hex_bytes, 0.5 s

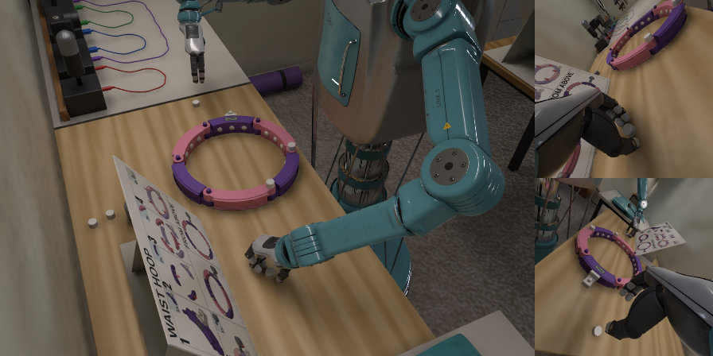R -192 770 1215, 0 100 1, 10 1 -100, 53, tips 15 13 125, 21 80 125, 4 81 126. L 11 881 607, 0 100 0, 77 0 -64, 34, tips 15 -22 124, 21 -72 125, 4 -72 126. Base. Camera 897, 0 70 71, 100 0 0

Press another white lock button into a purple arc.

80080080080080080074580080080080080080080080080081B7F4806800800800CE57FE7B380080087A7F6800859801800800800
